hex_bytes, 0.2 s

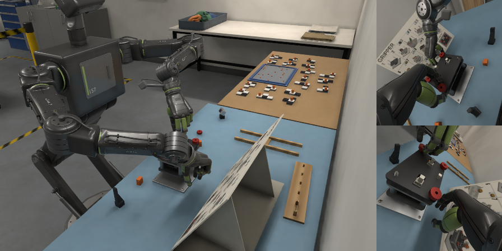R 7 615 722, 0 100 0, 58 0 81, 29, tips 15 25 125, 24 69 126, 6 69 126, -10 40 66, -21 39 60. L -50 533 888, 0 100 0, -44 0 90, 28, tips 15 -25 124, 24 -68 126, 6 -69 126, -10 -40 66, -21 -39 60. Base. Camera 673, -1 50 87, 100 2 0

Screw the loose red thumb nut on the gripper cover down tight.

800800800800800800B198008008008008008008008008008008008008008008008057FE7FF7F5807378B3A800800800800800800800800800800800800800800800800800800
